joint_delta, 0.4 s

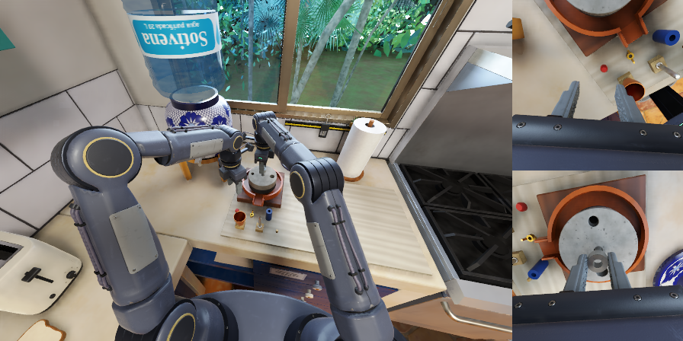R joints -32 68 -16 36 -3 85 -56, 612 46 152, 0 0 -100, 99 -14 0, 27. L joints -7 31 10 90 -27 67 -15, 490 145 160, 0 0 -100, -69 -73 0, 49. Torso joints 577. Base. Camera 55 10 694, 70 8 -71, 12 -99 0

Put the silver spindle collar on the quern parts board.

R500500500496500504500493
